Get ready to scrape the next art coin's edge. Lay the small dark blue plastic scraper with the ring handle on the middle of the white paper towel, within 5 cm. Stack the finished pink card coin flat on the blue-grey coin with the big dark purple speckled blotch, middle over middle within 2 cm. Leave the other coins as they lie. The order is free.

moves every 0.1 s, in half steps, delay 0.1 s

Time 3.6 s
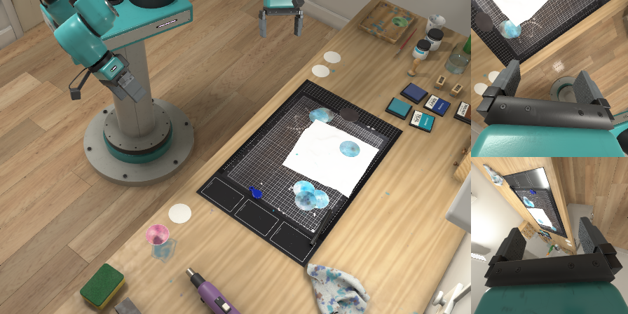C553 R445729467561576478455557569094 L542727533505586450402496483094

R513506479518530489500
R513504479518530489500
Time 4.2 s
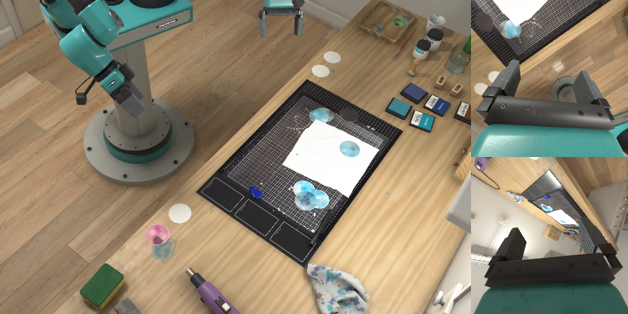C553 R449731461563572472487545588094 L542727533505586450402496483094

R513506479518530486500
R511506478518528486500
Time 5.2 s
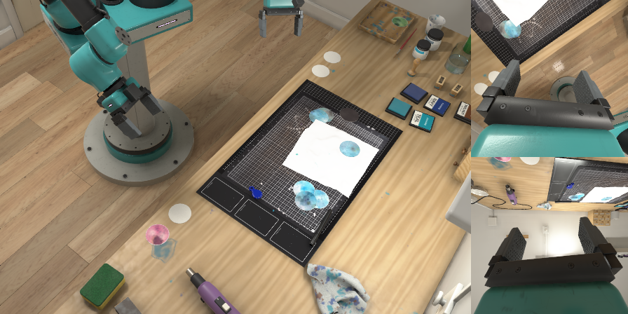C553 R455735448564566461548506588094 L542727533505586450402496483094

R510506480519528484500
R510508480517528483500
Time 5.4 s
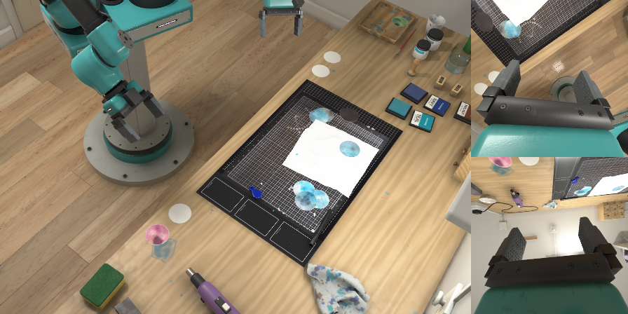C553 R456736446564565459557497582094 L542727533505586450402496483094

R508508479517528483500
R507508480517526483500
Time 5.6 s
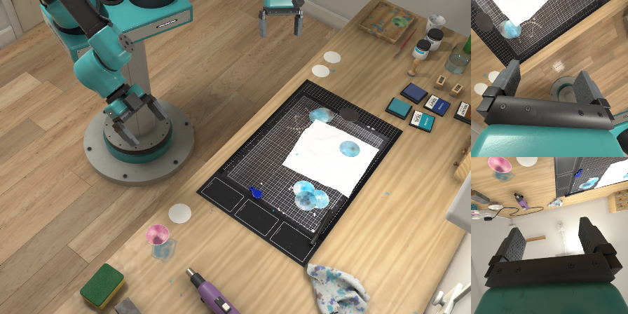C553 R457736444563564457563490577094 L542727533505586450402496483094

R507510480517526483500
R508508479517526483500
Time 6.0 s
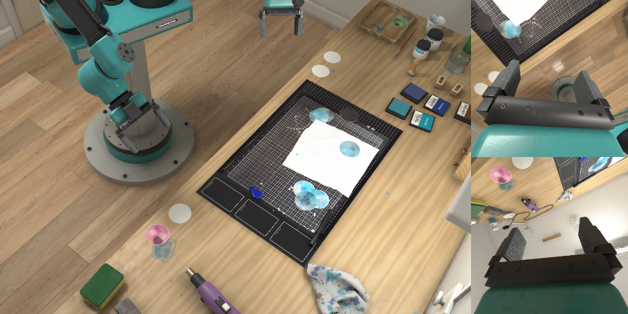C553 R459738440562562452575471560094 L542727533505586450402496483094

R507508480517526483500
R505510479519526481500
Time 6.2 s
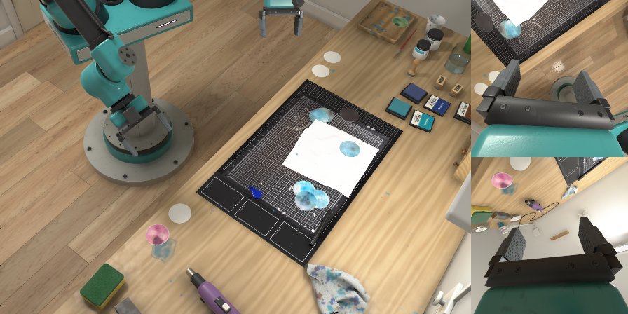C553 R459739438561562450578463550094 L542727533505586450402496483094

R503506485512520487500
R502504494
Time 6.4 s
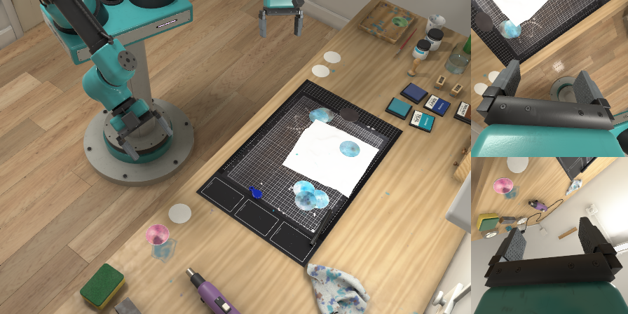C553 R460740436560561448580456540094 L542727533505586450402496483094

R501498498501502498500
hold
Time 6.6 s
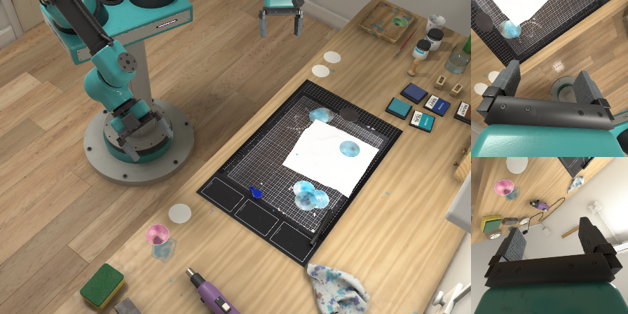C553 R460740436560561448580455540094 L542727533505586450402496483094

hold
R502504494505506496500
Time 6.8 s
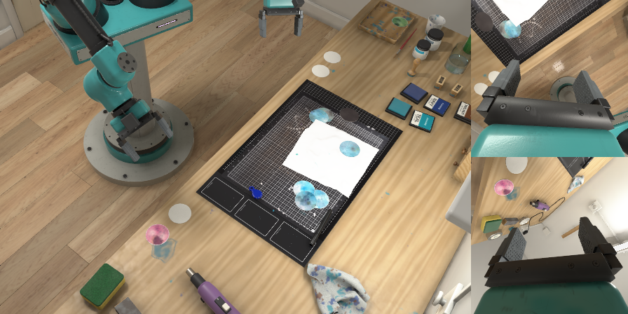C553 R460740436560561448580455539094 L542727533505586450402496483094

R504508488511518488500
R506510482516524482500
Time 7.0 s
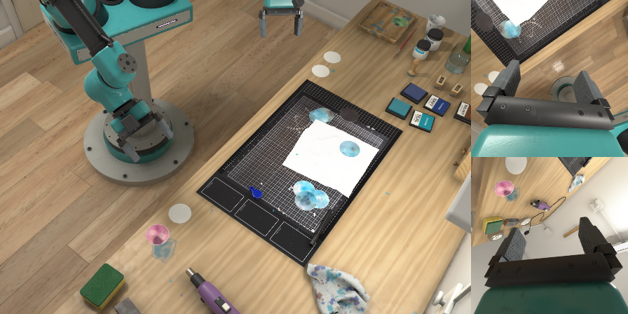C553 R460741434559560446580448530094 L542727533505586450402496483094

R506510482517526480500
R504512481517526480500
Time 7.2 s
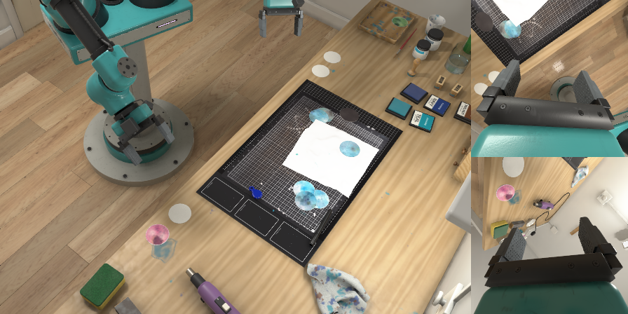C553 R461742432558560445579441518094 L542727533505586450402496483094

R503510482517526480500
R503510482515526479500
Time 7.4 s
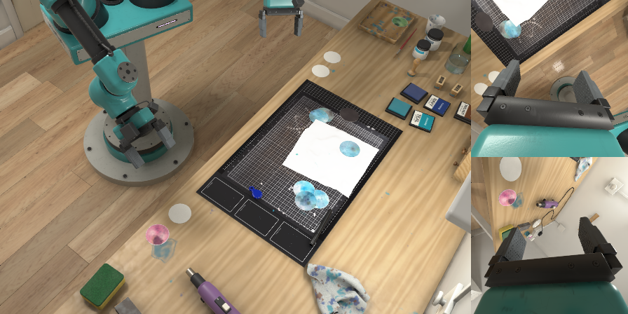C553 R461743430557560443576436509094 L542727533505586450402496483094

R504512481515526479500
R504514481515526479500
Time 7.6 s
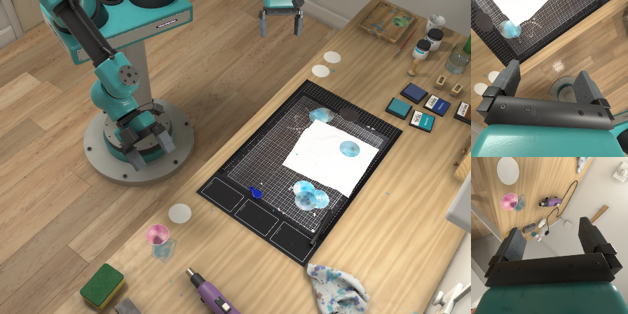C553 R462745428555559441572430497094 L542727533505586450402496483094

R503512482515526479500
R502512484514526481500
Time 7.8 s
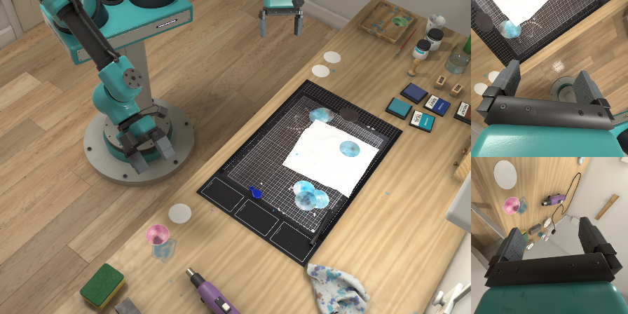C553 R462746426554559439563424483094 L542727533505586450402496483094

R502512484514526481500
R503512482515526479500
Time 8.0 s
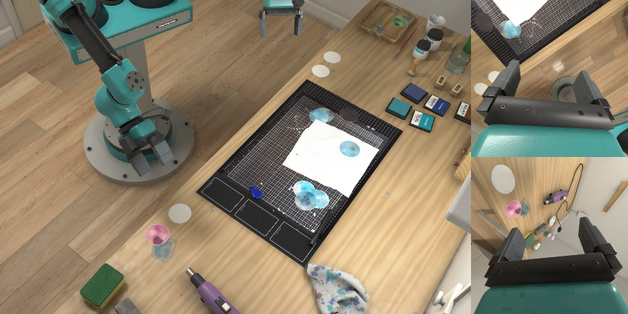C553 R462747425552558438558422475094 L542727533505586450402496483094

R503514482515526479500
R502514484515526479500
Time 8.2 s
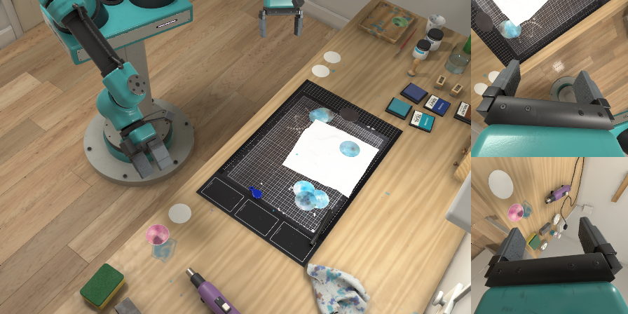C553 R463749422550558436546419463094 L542727533505586450402496483094

R501512486515526479500
R500514483514528478500
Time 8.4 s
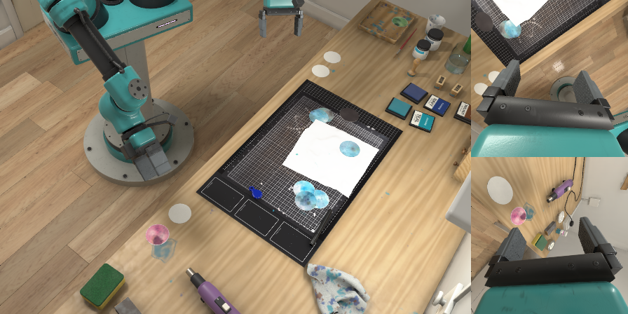C553 R463750421548558434537418456094 L542727533505586450402496483094

R500514483514526478500
R501514486514526478500
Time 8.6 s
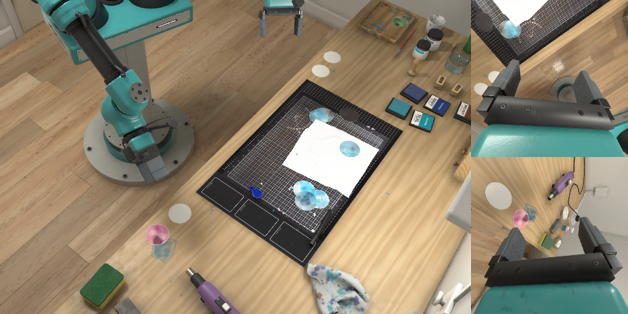C553 R463752419546557432522419446094 L542727533505586450402496483094

R499514484514526478500
R502516487515526479500
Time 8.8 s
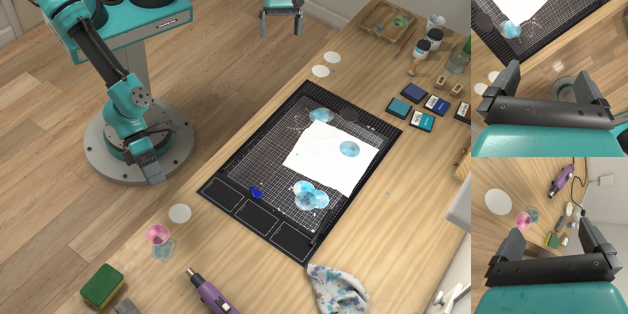C553 R463754417544557431510420440094 L542727533505586450402496483094

R501516486514526478500
R501514486514526478500
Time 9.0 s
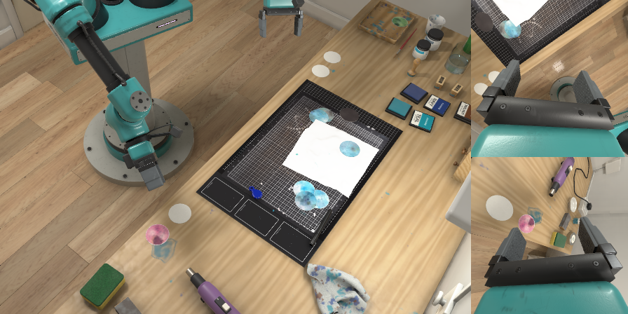C553 R463756415542557429497423436094 L542727533505586450402496483094

R499516487514526478500
R499516487513526479500
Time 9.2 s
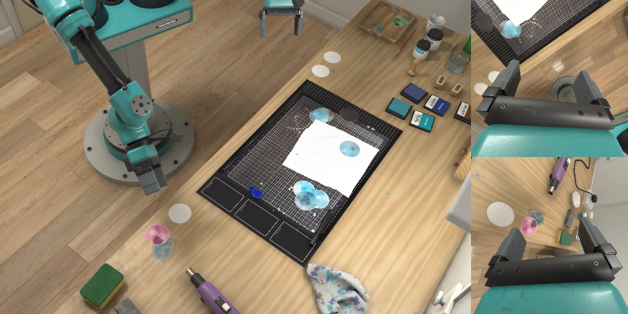C553 R463758414539558428484428433094 L542727533505586450402496483094

R499516487511526478500
R498516489512526477500
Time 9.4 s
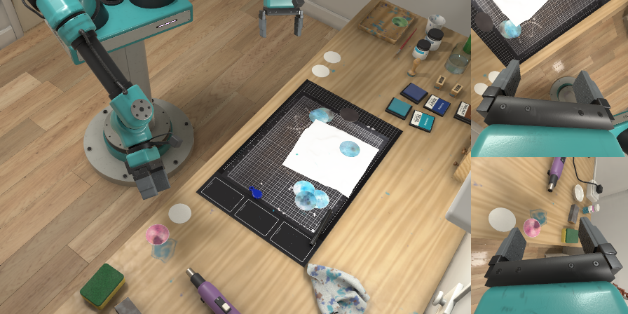C553 R463759413537558427471433432094 L542727533505586450402496483094

R498518489512526477500
R498516489511526478500
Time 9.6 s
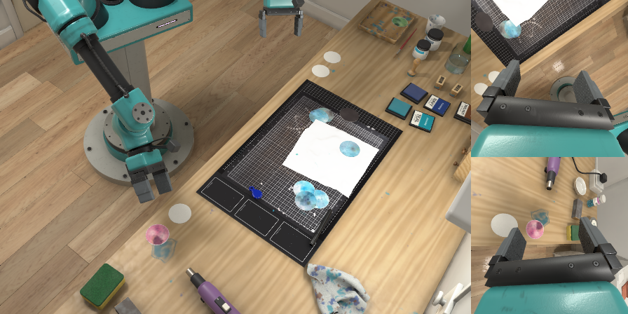C553 R462761411534558426459439433094 L542727533505586450402496483094

R498516489511526478500
R498518489512526477500
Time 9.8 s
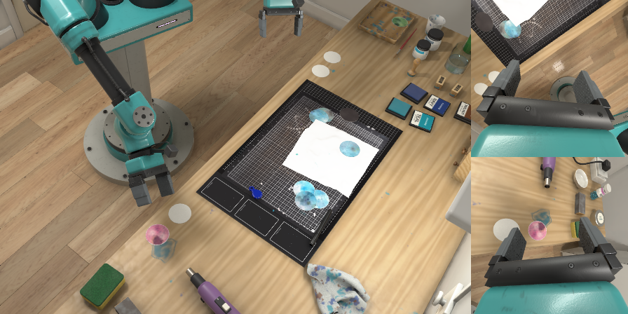C553 R462763410532559425447446435094 L542727533505586450402496483094

R498518489512526477500
R498518489509526477500
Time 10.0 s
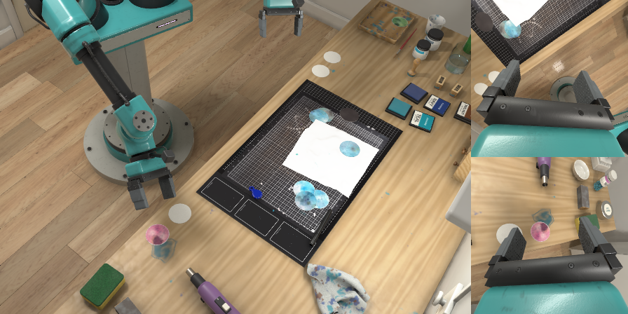C553 R462765409530559425439452437094 L542727533505586450402496483094

R497518490509526477500
R499520492511526478500
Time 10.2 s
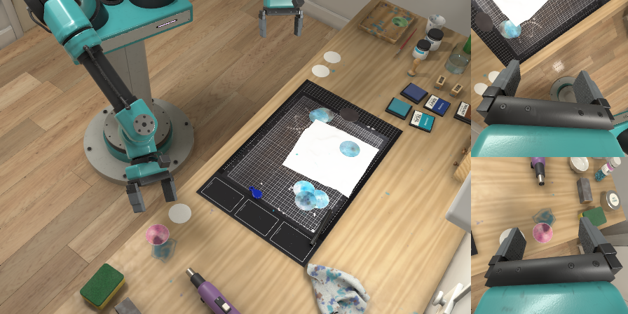C553 R462767408528559424429460442094 L542727533505586450402496483094

R499518492511526478500
R499518492511528475500
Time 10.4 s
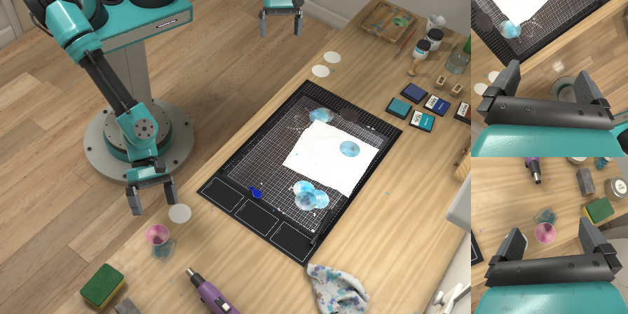C553 R462769407525560424420469449094 L542727533505586450402496483094

R498518493509528477500
R498518493509526477500
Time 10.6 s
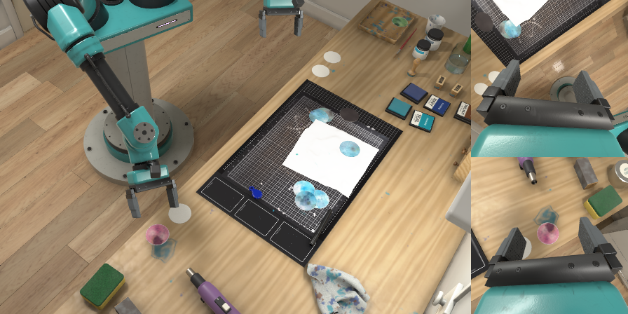C553 R461771406522561424411480459094 L542727533505586450402496483094

R498518493508526476500
R498520493508528476500
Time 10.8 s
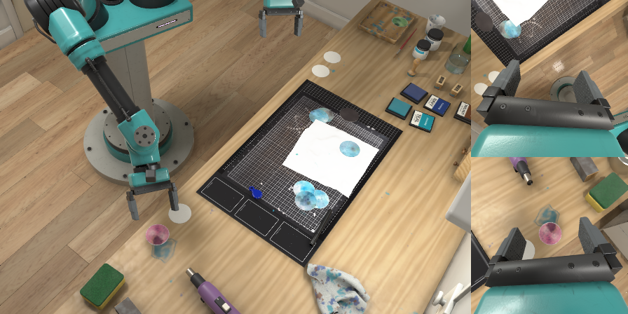C553 R461773405520562424406490468094 L542727533505586450402496483094

R498520493508526479500
R496514495506518485500
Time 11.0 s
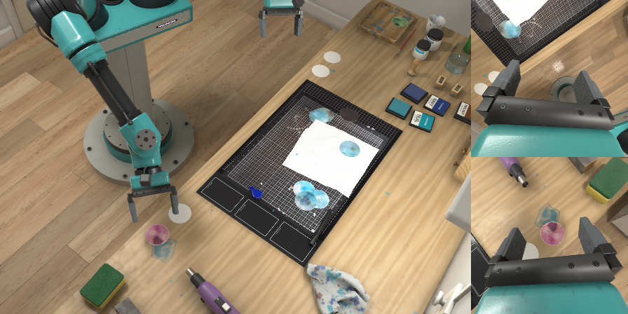C553 R461775405517562424403497475094 L542727533505586450402496483094

hold
R500500500501502498500
